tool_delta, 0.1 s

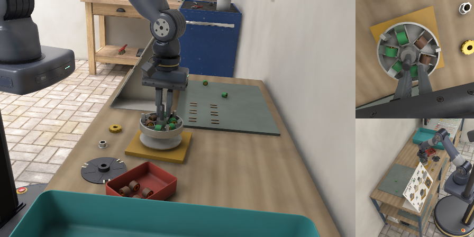R -14 356 771, 0 100 0, -98 0 19, 14. Base. Camera 445, 3 44 90, 100 -7 0

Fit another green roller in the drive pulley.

R500496503500500500486
